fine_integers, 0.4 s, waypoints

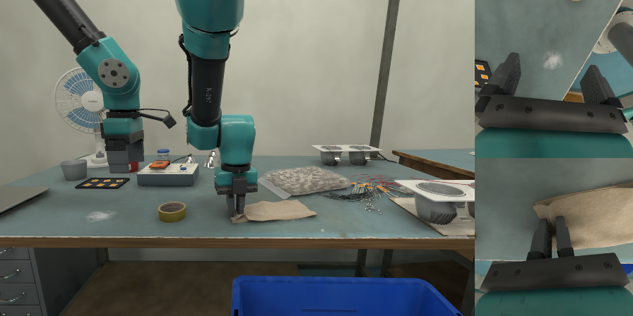R 693 15 15, 0 0 -100, 71 -71 0, 11. L 560 230 132, 0 0 -100, -82 -57 0, 90. Camera 223 -285 277, 82 52 -23, 53 -85 1
69290,1531,1471,-28980,-12011,8,1090,56040,22953,13224,-27853,14523,25,9027

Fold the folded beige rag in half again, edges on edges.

69495,1351,1252,-29024,-12033,-33,91,56038,22951,13223,-27854,14522,26,9027
